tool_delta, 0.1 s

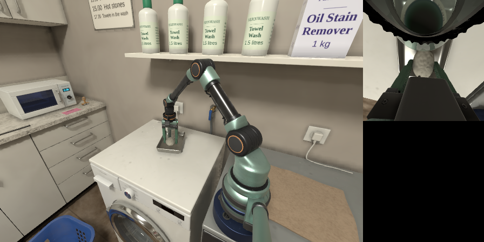R -62 489 713, 1 100 -1, 99 -1 -15, 55. Camera 537, 0 45 89, 100 0 0

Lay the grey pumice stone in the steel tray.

R501499512500500500494
